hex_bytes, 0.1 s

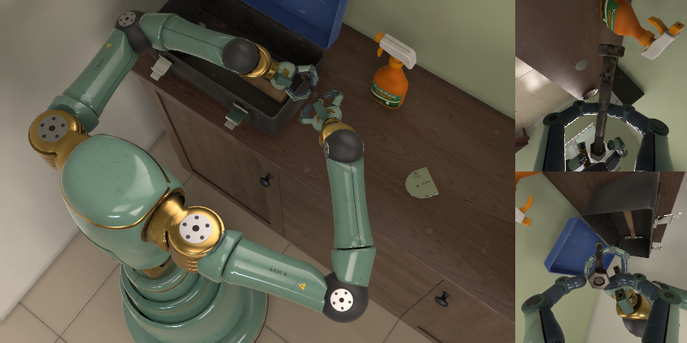R 46 1057 551, -23 52 82, -84 33 -44, 26, tips 0 -19 84, 0 18 85. L 43 1090 591, 81 58 -12, 53 -62 57, 3, tips 0 9 84, 0 -5 84. Camera 1337, -6 93 36, 100 6 0

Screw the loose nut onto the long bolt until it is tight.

8017FB7F67F27FE773D0D800800800800800800800800800800800800FFF800800800800800800
